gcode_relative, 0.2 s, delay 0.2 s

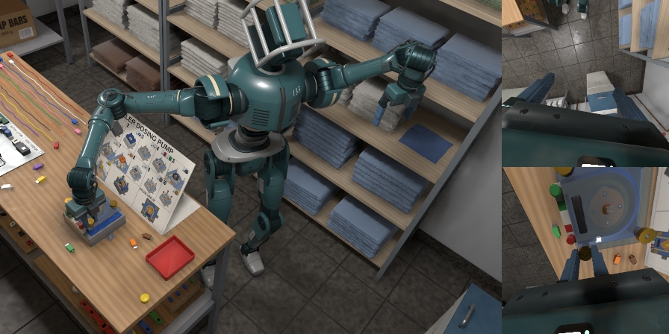R 183 -664 975, 0 -1 -100, -45 89 -1, 22. L 397 232 1390, 0 0 -100, 0 100 0, 110. Base. Camera 1124 -670 2206, -59 36 -72, 40 91 12

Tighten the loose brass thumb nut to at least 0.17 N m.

T1 G91 G1 X0.0 Y0.0 Z0.0 A0.1 B-0.2 C-7.0 S13.5
